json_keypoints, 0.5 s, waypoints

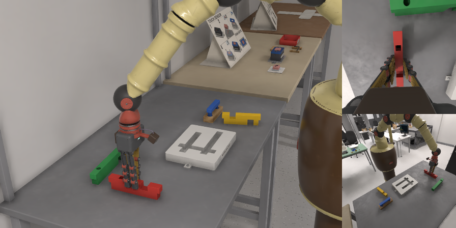R 652 310 51, 0 0 -100, 2 -100 0, 23. Base. Camera 36 1302 811, 39 -82 -42, -91 -42 -3
{"arm": {"points": [652.0, 310.3, 170.8, 651.2, 331.6, 50.7, 652.1, 288.2, 50.9]}, "base": [0.0, 0.0, 0.000]}

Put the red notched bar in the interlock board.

{"arm": {"points": [650.1, 299.1, 225.5, 650.0, 309.3, 105.5, 648.9, 288.6, 105.6]}}
